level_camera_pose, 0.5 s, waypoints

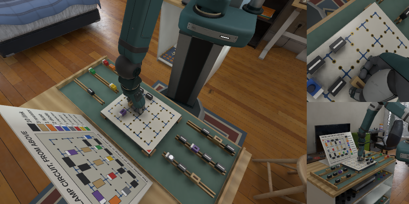R -76 535 363, -48 80 36, 64 60 -48, 11, tips 17 46 121, 22 71 100, 5 74 105. Base. Camera 599, 4 83 56, 100 -5 0
R481634341452580536564560452011t500500500i500500500m500500500 B500500500

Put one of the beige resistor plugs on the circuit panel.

R481634341452580536564560452000t501507497i500498500m500498500
